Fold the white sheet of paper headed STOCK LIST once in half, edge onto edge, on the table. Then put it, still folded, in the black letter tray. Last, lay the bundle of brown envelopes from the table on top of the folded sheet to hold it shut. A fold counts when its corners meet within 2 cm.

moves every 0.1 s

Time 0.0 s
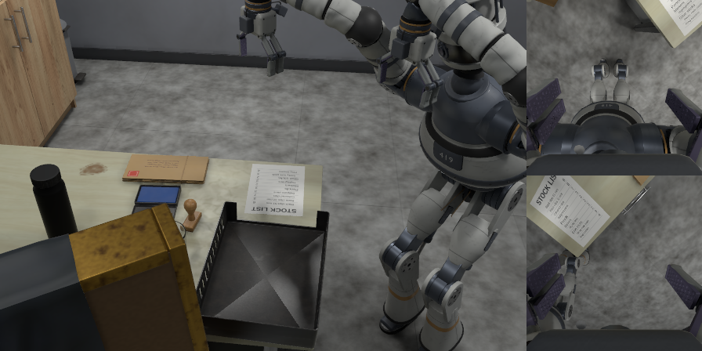C538 R499664581500600500437500578120e559630562 L580655528500600500437500578120e625625487

hold
R500501500
R501503501501501498500
R502507502503503495500e498500502
R504512503504505493500e496500504
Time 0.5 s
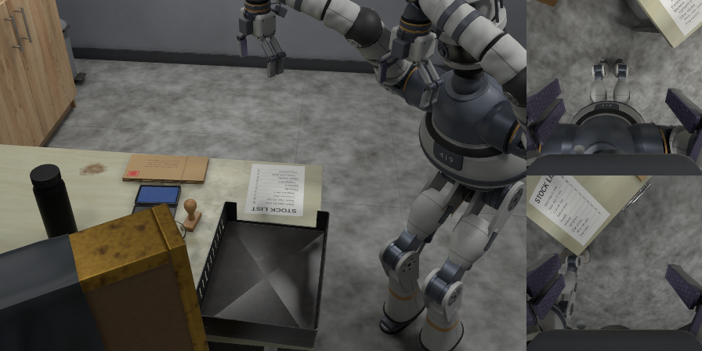C538 R499665581503600502438501579120e558631562 L580655528500600500437500578120e625625487

R505516504506507491500e495500505
R507519505509508488500e493501506
R507519506512508487500e492500507
R507520506514508488500e491501508
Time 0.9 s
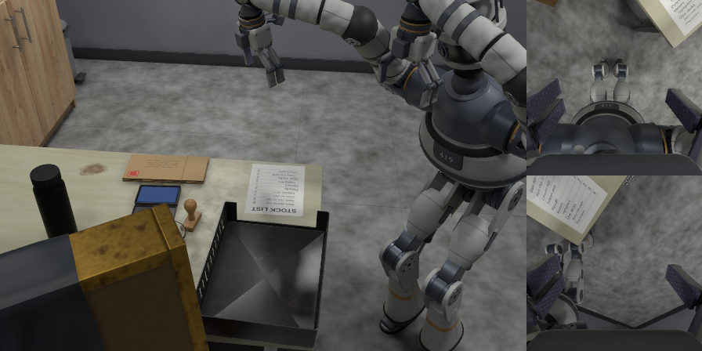C538 R502672583519597512447499585120e556631565 L580655528500600500437500578120e625625487

R506519506517508489500e491502509
R504517505519507491500e490502510
R500513503521505495500e490501510
R495510501521504500500e490501510
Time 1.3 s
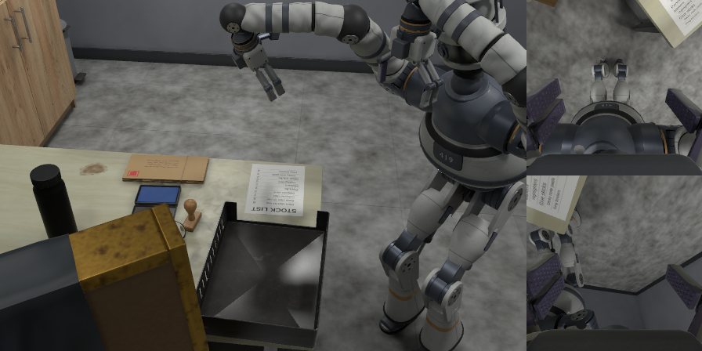C538 R503679585532588535455482587120e552631568 L580654528500600500437500578120e625625487

R489507498521502505500e490501511
R486506494518502509500e490501513
R486509488513502512500e490501515
R488514483507503513500e490501517
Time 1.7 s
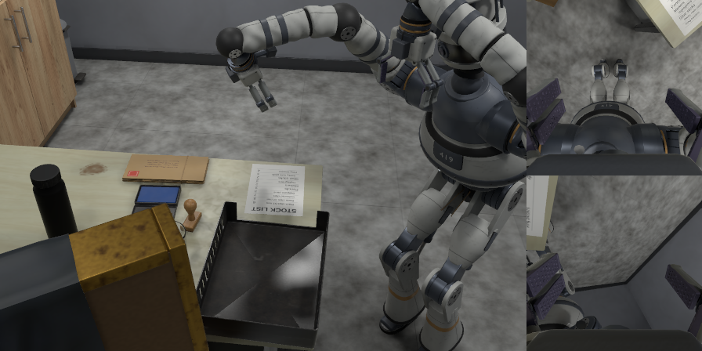C538 R498683583525580555462456581120e547632573 L580655528500600500437500578120e625625487

R493525480500505512500e487501522
R500538477494508508500e482505528
R507543473489509505500e480509532
R510538469485509504500e481510533
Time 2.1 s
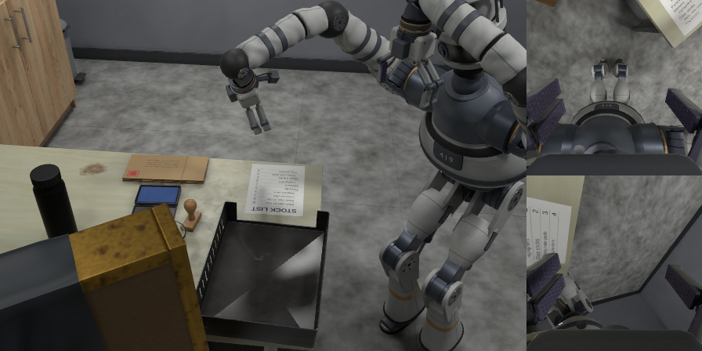C538 R498696573520584550476455586120e541635583 L580655528500600500437500578120e625626487

R512528467484509504500e484509533
R512517467483510504500e486509532
R511509468483510505500e488509531
R510503470484510505500e490510529
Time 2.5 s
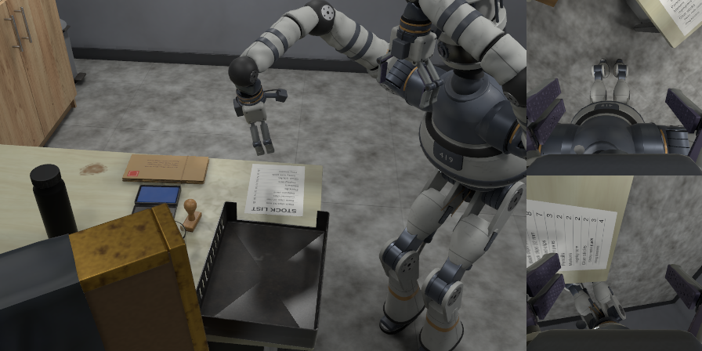C538 R502704560519594528490473596120e535638594 L580655528500600500437500578120e625626487

R509497473485509504500e492509526
R507494478486508503500e494508522
R505493483488507502500e496507518
R503494487491506501500e497506513
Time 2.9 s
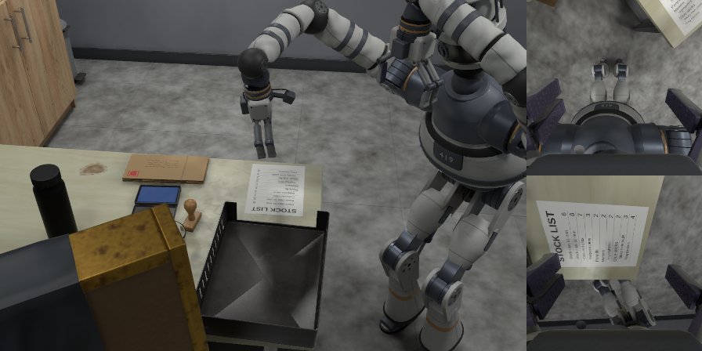C538 R505702551515599508503491600120e533641603 L580655528500600500437500578120e625626487

R502495492494504501500e497505509
R502498496
R501500499
hold
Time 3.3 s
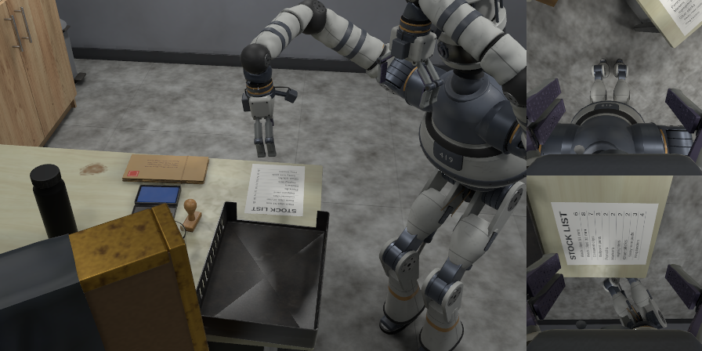C538 R505700549514599502506497600120e532642605 L580655528500600500437500578120e625626487

hold
R501507499499500501496
R503516498499500502485
R506529496499501504500
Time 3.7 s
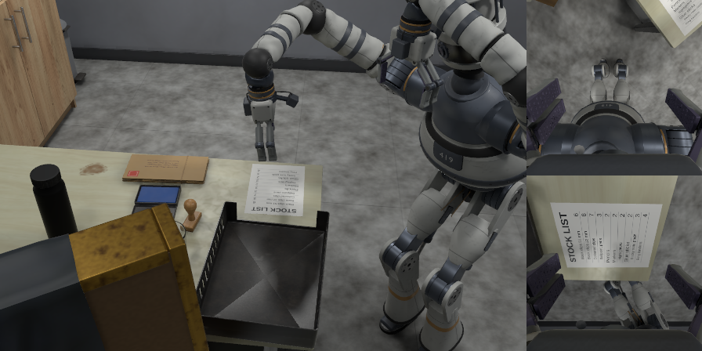C538 R506705548512599502507498600118e532643606 L580655528500600500437500578120e625625487

R508540495499501506473
R509547494499501507500
R509547494499500507495e494510500
R508542495499500506500
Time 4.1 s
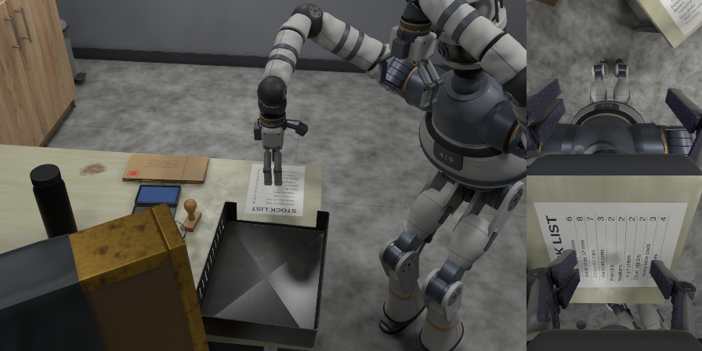C538 R510723546503600501508499600089e530646606 L580655528500600500437500578120e625625487

R505534497
R502525499
R501518500499500501500
R500510500
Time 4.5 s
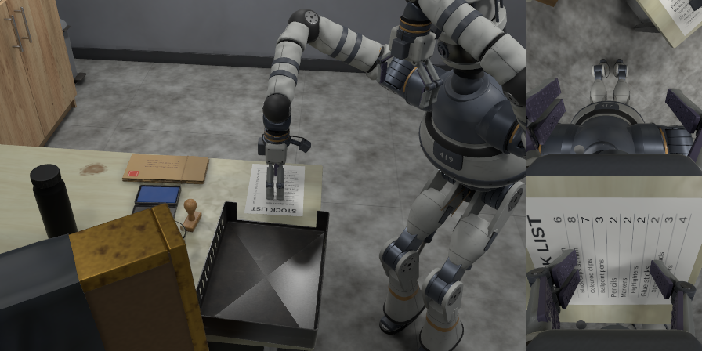C538 R511733545500600500508500600089e528648605 L580655528500600500437500578120e625625487

hold
hold
R500500500
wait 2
R500501500
R500502500
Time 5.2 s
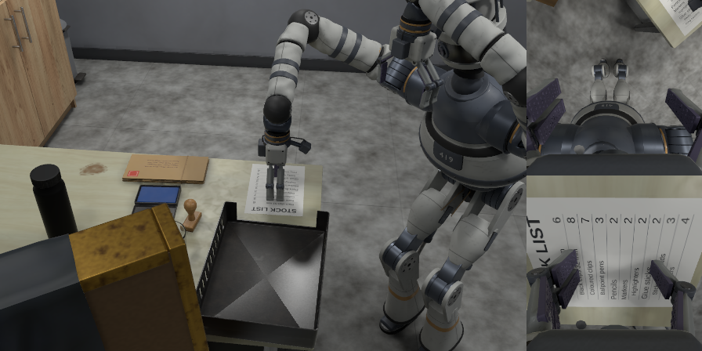C538 R510734545500600500508500600089e528649605 L580655528500600500437500578120e625625487

R500503500
R500503500
R500503500
R500503500500500499490
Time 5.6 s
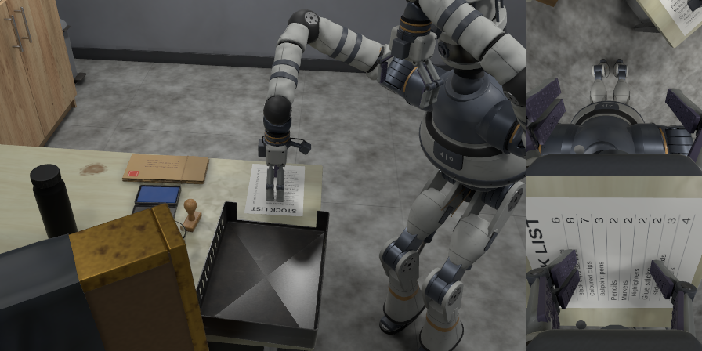C538 R510734545500600500508500600090e528649604 L580655528500600500437500578120e625625487

hold
hold
hold
R500504501
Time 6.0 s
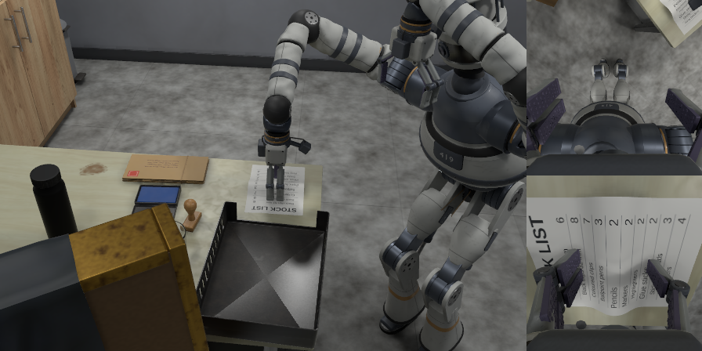C538 R510733545500600500508500600082e528649604 L580655528500600500437500578120e625625487

hold
R500503501500500500490
R500501501500500500490
R500502500500500500490
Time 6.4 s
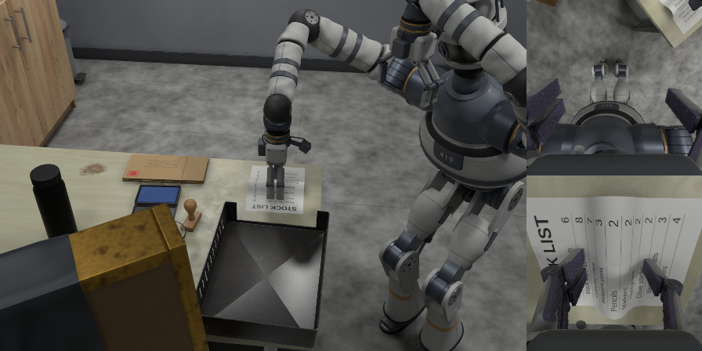C538 R510733545500600500508500600070e528649604 L580655528500600500437500578120e625625487

R500501500500500500490
R500502500500500500490
R500502501500500499490
R500502501500500499490
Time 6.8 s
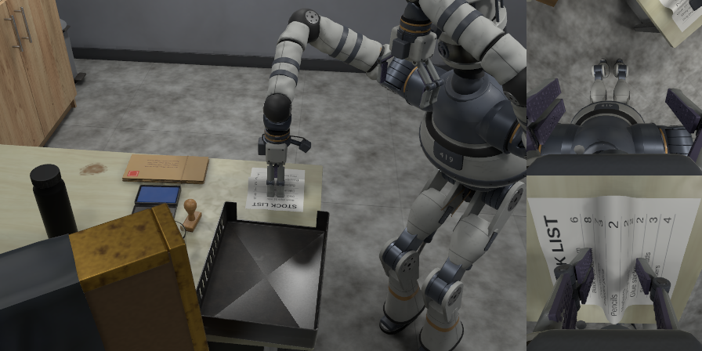C538 R510732545500600500508500600052e528648604 L580655528500600500437500578120e625625487

R500502500500500500490
R500502500500500500490
hold
hold
hold
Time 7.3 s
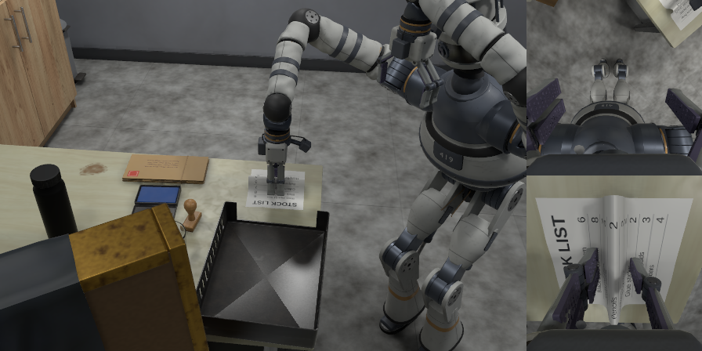C538 R510732545500600500508500600040e528648604 L580655528500600500437500578120e625625487

R500503501500500500490
R500502501
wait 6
R500500500500500500490
R500499500500500500490
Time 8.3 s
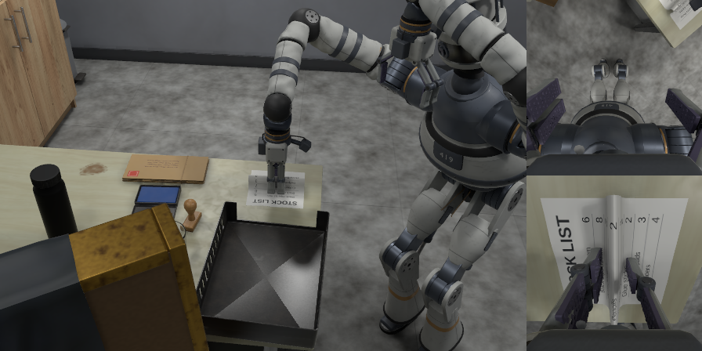C538 R511732545500600500508500600030e529648605 L580655528500600500437500578120e625625487

R500496500500500500490
R500493500
R500489500
R500487500500500500490
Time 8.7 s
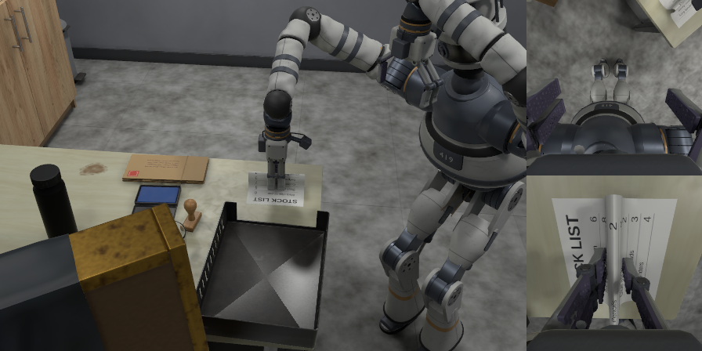C538 R511729545500600500508500600020e529647605 L580655528500600500437500578120e625625487

R500484500500500500490
R499482500500500500494
R499481500500500500495
R500481500e501499505
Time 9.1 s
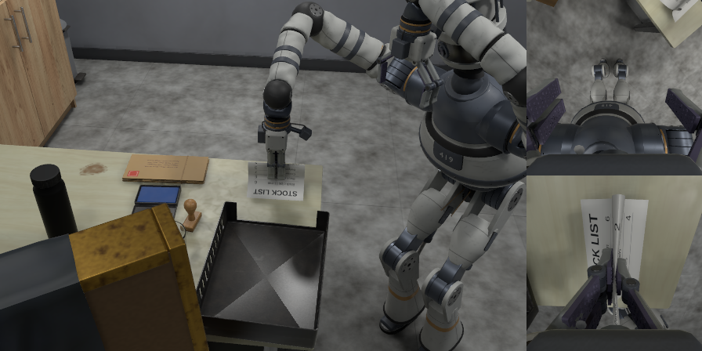C538 R510722545500600499508501600002e531644607 L580655528500600500437500578120e625625487

R500483500e499503505
R500487500e498504504
R500493500e499502501
R500498500
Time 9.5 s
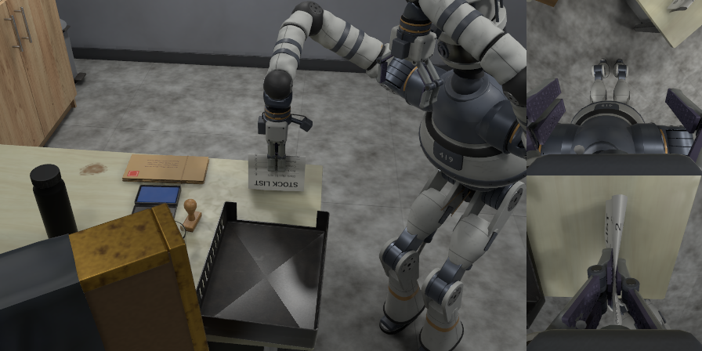C538 R510717545500600499508501600002e531645608 L580654528500600500437500578120e625625487

hold
hold
R500500499498500500500
R500500499494500500500e497508513
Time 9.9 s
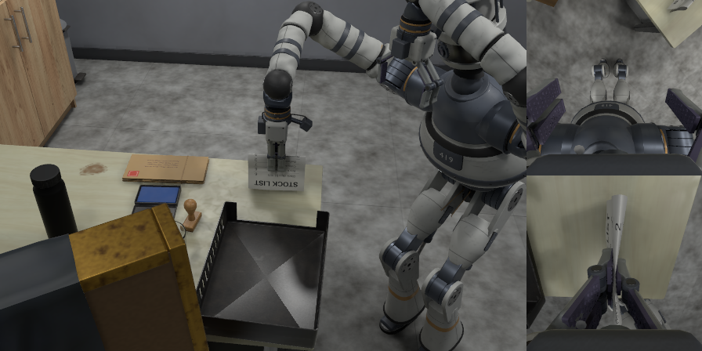C538 R510717545500600499508501600002e530645609 L580655528500600500437500578120e625625487

R500501498489500501500e496515525
R500502498485500501500e496522532
R500501498483500501500e498525536
R499501498482500501500e500528537
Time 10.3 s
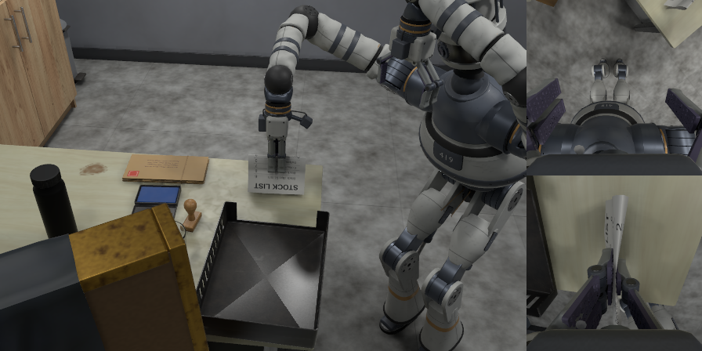C538 R510717544499598480508520598002e529653620 L580655528500600500437500578120e625625487

R499501498481500502500e502529535
R500503499483500501500
R501511503489500501500
R501520506498500500500
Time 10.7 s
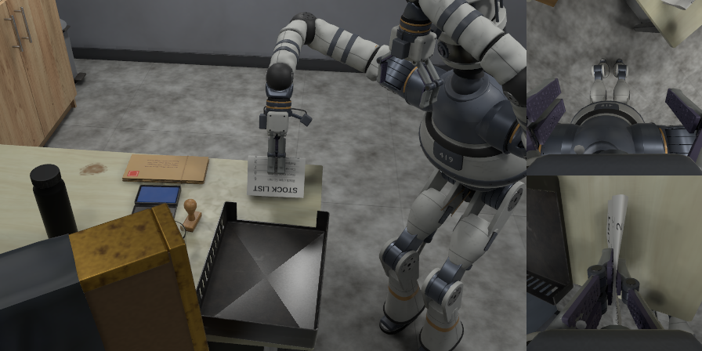C538 R510719544497591459507541591002e530663632 L580654529500600500437500578120e625625487

R501520507507500499500
R500514507514500498500
R500509506515500499500
R501506505512500499500
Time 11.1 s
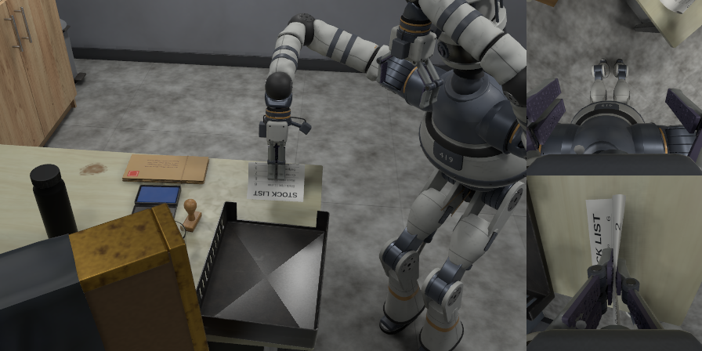C538 R510725547498596473508527596002e528661627 L580655528500600500437500578120e625625487

R501504503507500499500
hold
hold
hold
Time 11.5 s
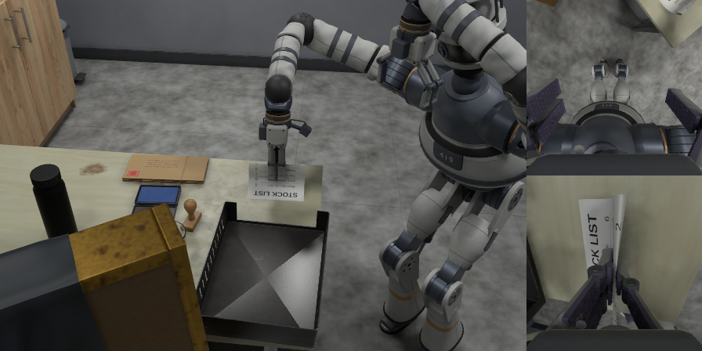C538 R511726548499598479508521597002e528659624 L580655528500600500437500578120e625625487

R500499500504500501540
R500499499508500501540
R500499499511500500540e496493479
R499499499511500499540
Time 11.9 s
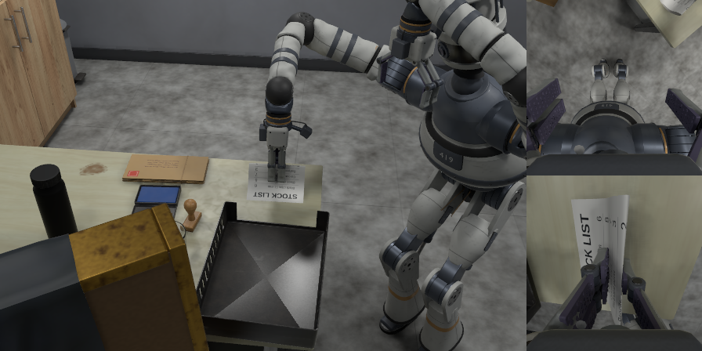C538 R511726547498599488508512599024e527657619 L580655528500600500437500578120e625625487

R499498499510500499540
R500497498509500499540
R501497499506500500540
R501495500502500500521
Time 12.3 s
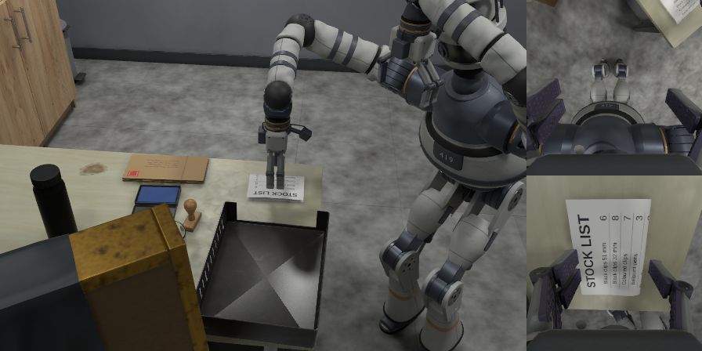C538 R511725547500600500508500600096e526654611 L580655528500600500437500578120e625625487

R502489503
R504484506
R505481507
R505482507
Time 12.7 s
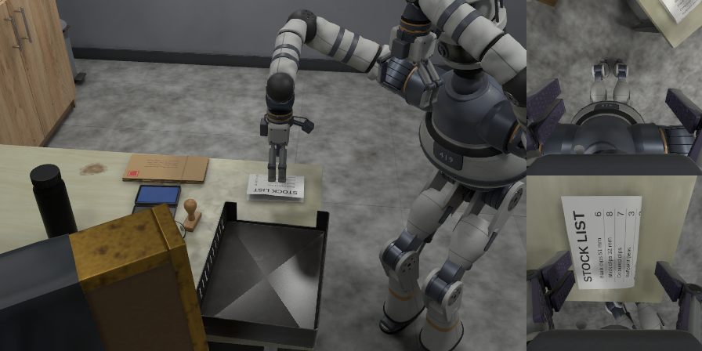C538 R512719549500600500508500600100e528652614 L580655528500600500437500578120e625625487

R503488504
hold
hold
hold
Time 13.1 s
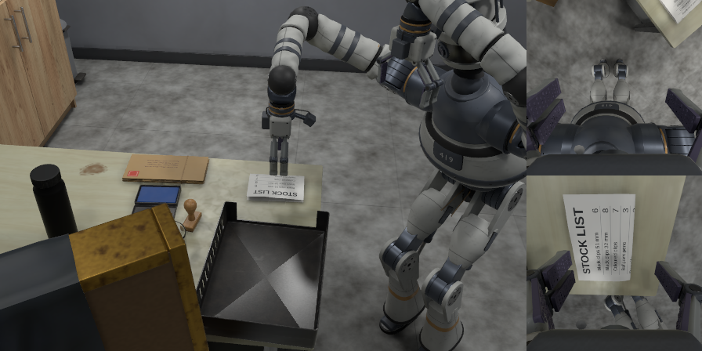C538 R513716550500600500508500600100e528651615 L580655528500600500437500578120e625625487

R495503503500500500460
R490506507500500500460
R484510510500500500460
R480512511
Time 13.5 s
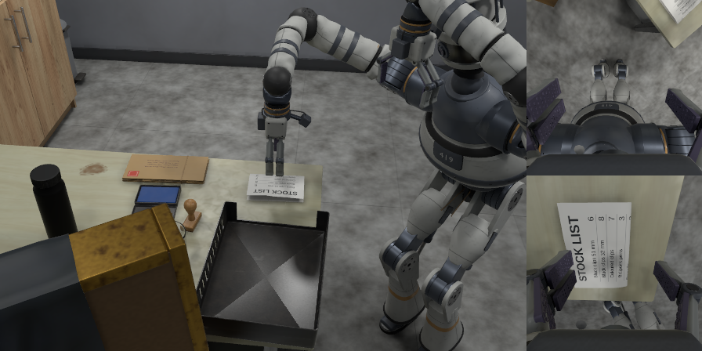C538 R509718552500600500508500600090e528653617 L580655528500600500437500578120e625625487

R478513513501500500460
R479512513501500500460e497510504
R482510511500499500460e497510504
R485508508500499500460e498508503
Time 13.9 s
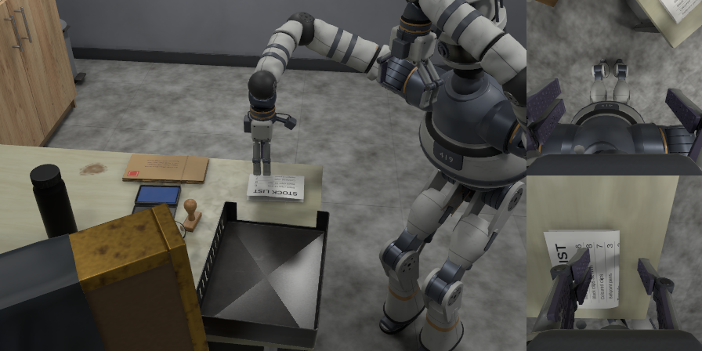C538 R501723557501600500507500600060e527657618 L580655528500600500437500578120e625625487

R492505504500500501460
R497502502500500501460
R500499500500500501477
R500499500500500500480
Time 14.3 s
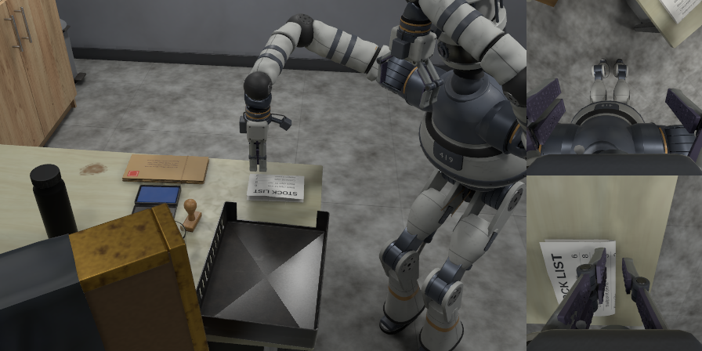C538 R498724558500600500507500600020e527658619 L580655528500600500437500578120e625625487

hold
hold
hold
hold
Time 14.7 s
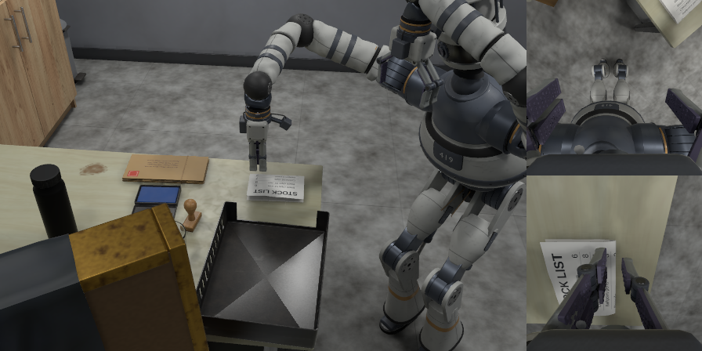C538 R498724558500600500507500600013e527658619 L580655528500600500437500578120e625625487

hold
R500502500
R500508500
R500515501
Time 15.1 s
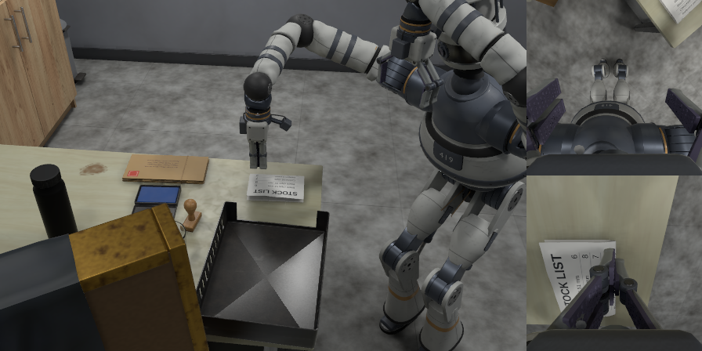C538 R498726558500600500507500600000e527658619 L580655528500600500437500578120e625625487

R500518501
R500518502
R500514501
R500510501
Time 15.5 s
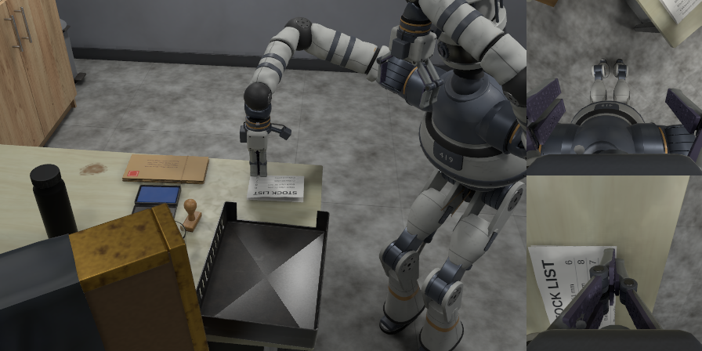C538 R499733559500600500507500600000e526660618 L580655528500600500437500578120e625625487

R500505500
R500503500
R501498500
R504492500
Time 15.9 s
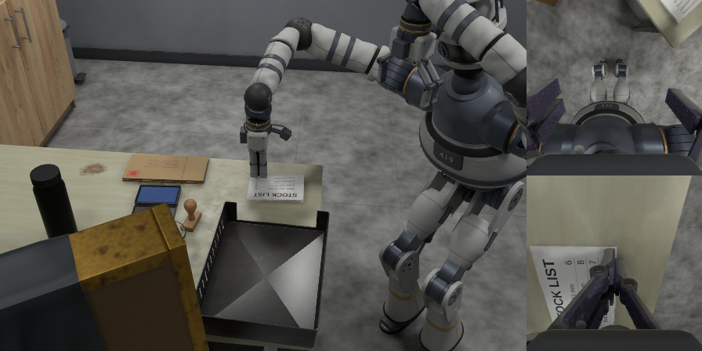C538 R499733559500600500507500600000e526660618 L580655528500600500437500578120e625625487

R515484498
R528480497
R539486497e505494510
R544495497e503498507
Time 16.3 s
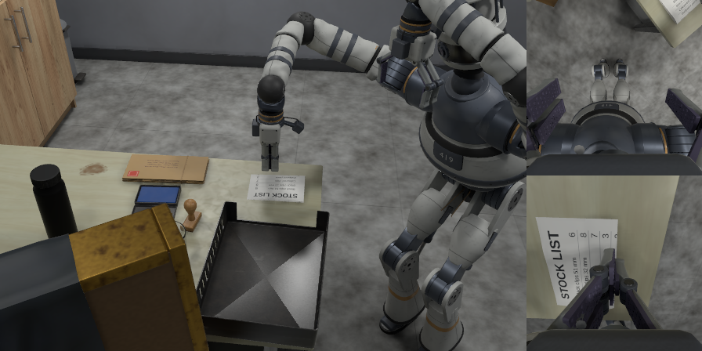C538 R509726558500600500507500600000e528657622 L580655528500600500437500578120e625625487

R540505497
R532511497
R520515498
R510515500
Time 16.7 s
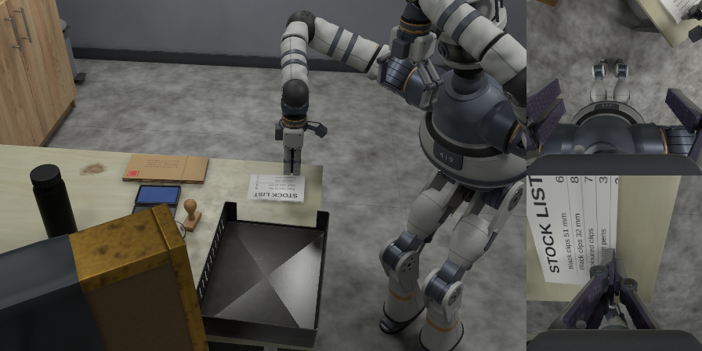C538 R522730557499600500507500600000e528657622 L580655528500600500437500578120e625625487

R504512500
R501508500
R500504500
R500503500500500500510
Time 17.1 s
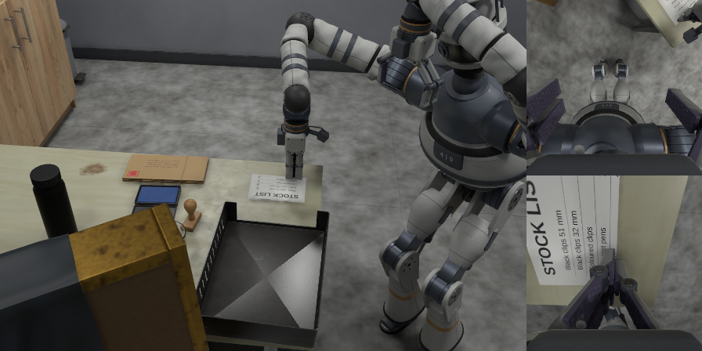C538 R522733557500600500507500600000e527658622 L580654528500600500437500578120e625625487

R500498500500500500508
R499491499500500500536
R495478495
R489470489500500500540
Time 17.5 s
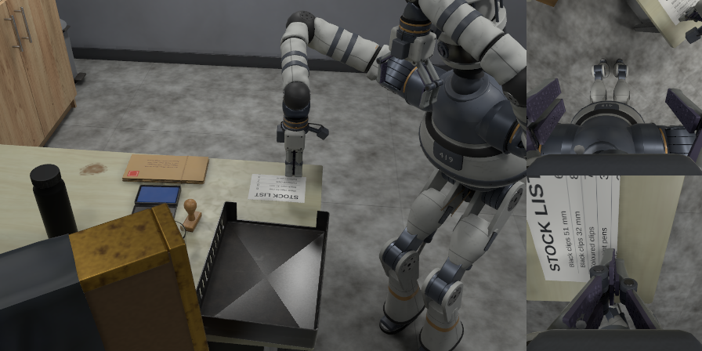C538 R522729556500600500507500600000e528656622 L580655528500600500437500578120e625625487

R481474481501500500540
R475483476501500500540e496493473
R478492479500500500540
R486496486500500500540
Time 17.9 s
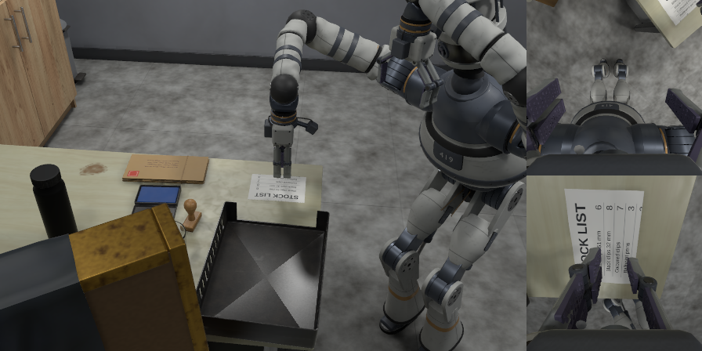C538 R513721548501600501507499600040e527653613 L580655528500600500437500578120e625625487

R493498493500500500540
R497500497499500501536
R499500500499500501500
hold
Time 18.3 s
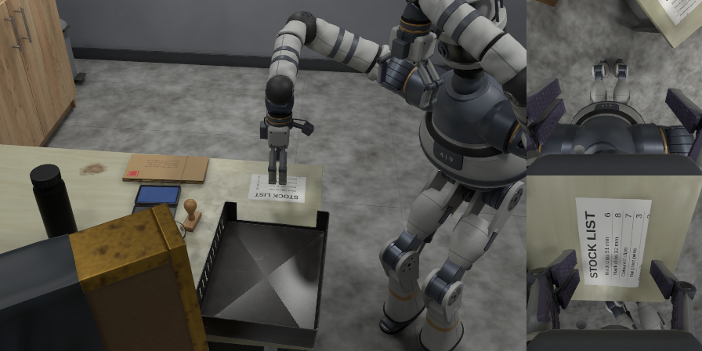C538 R512720546500600500507500600090e527653611 L580655528500600500437500578120e625625487

R500500500
R500505500500501500500
R499512501500502500500
R498519501500503500500
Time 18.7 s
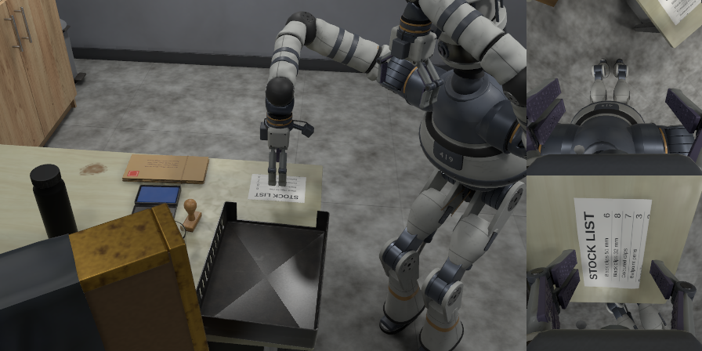C538 R512722546500600500508500600090e527653611 L580655528500600500437500578120e625625487

R498524501
R499525500
R500522500
R501515500
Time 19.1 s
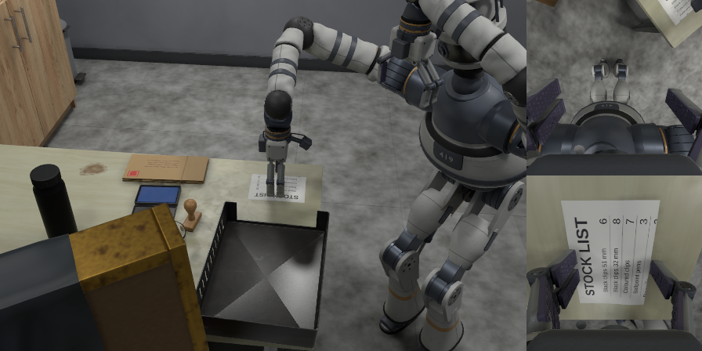C538 R511732546500600500510500599090e525656609 L580655528500600500437500578120e625625487

R500507500
Re499504502
hold
hold
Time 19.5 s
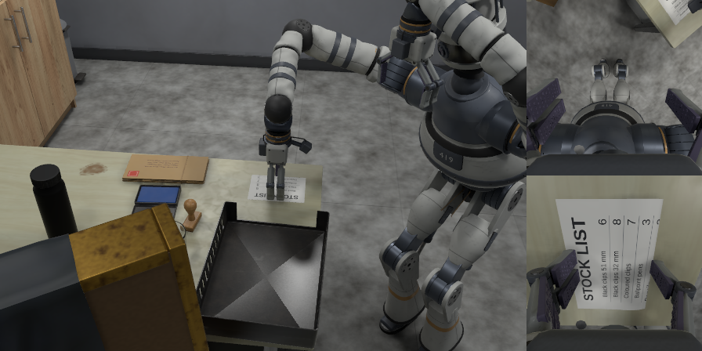C538 R511734546500600500510500600090e525658610 L580655528500600500437500578120e625625487

hold
R500501500
R500502500
R500502500
R500503500500500500490
hold
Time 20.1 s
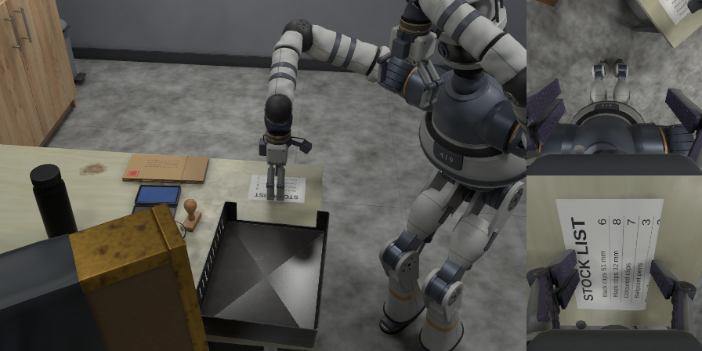C538 R511734546500600500510500600090e525658610 L580655528500600500437500578120e625625487

hold
hold
hold
R500504501
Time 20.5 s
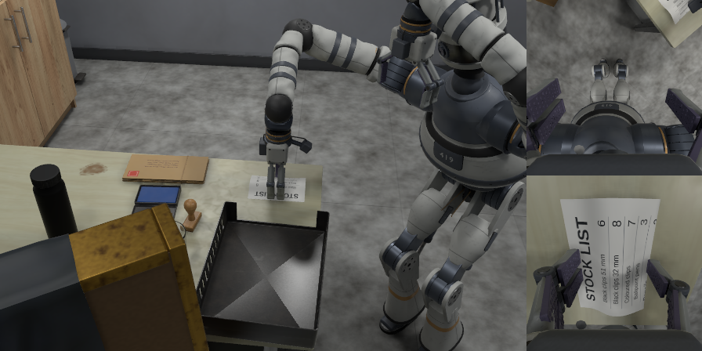C538 R511733546500600500510500600082e525657610 L580655528500600500437500578120e625625487

R500503501501500500490
R500502498501500500490
R500502496500500500490
R500502495500500500490
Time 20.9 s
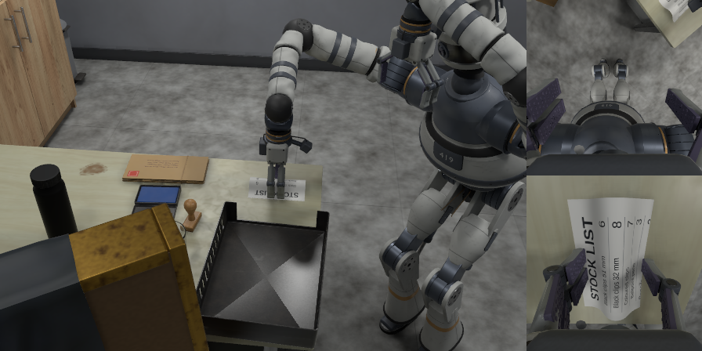C538 R511733545500600500510500600067e525657609 L580655528500600500437500578120e625625487

R499502495501500500490
R499502494
R499502494
hold
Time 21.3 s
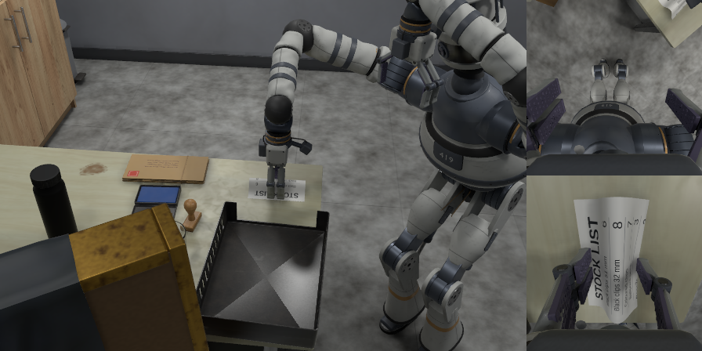C538 R511732543500600500510500599057e525657606 L580655528500600500437500578120e625625487

hold
hold
R500502498500500500492
R500501496500500500490
R499499495
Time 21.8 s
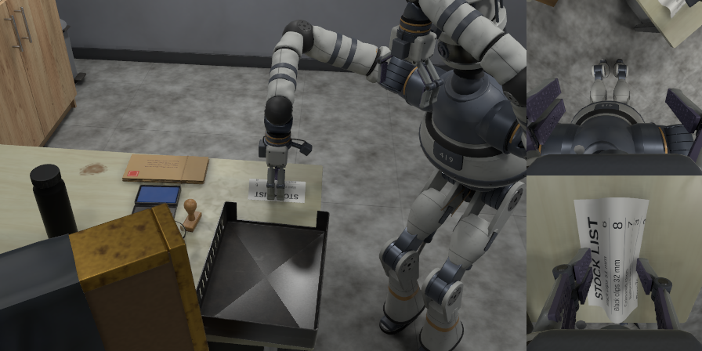C538 R511732542500600500510500600057e525657605 L580655528500600500437500578120e625625487

R499497496
R500497497500500500490
R500496497500500500493
hold
